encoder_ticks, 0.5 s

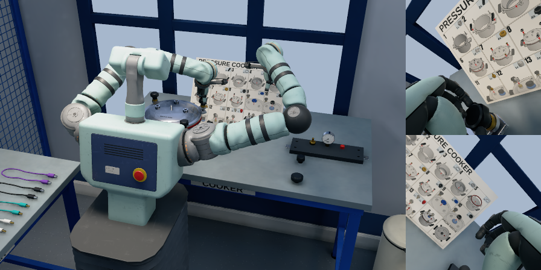R joints 105 107 -62 111 125 -96 65, 473 -380 1141, 0 1 -100, 100 -5 0, 28, tips 13 11 90, 13 67 91, 5 36 62. L joints 136 15 -97 75 129 -109 149, 508 -106 1030, 0 1 -100, -86 -51 0, 21, tips 13 -15 91, 14 -61 92, 5 -36 62. Torso joints 179. Base. Camera -1154 -606 1924, 82 25 -52, 28 -96 -1
3238,3261,1347,3311,3473,955,2787,28,13,11,90,13,67,91,5,36,62,3600,2222,945,2902,3519,808,3742,21,13,-15,91,14,-61,92,5,-36,62,179,0,0,2048

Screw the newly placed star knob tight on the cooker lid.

3237,3263,1347,3311,3473,958,2783,28,13,11,90,13,67,91,5,36,62,3405,2392,1159,3103,3191,1040,3160,4,13,-23,89,15,-52,89,5,-37,58,179,0,0,2048
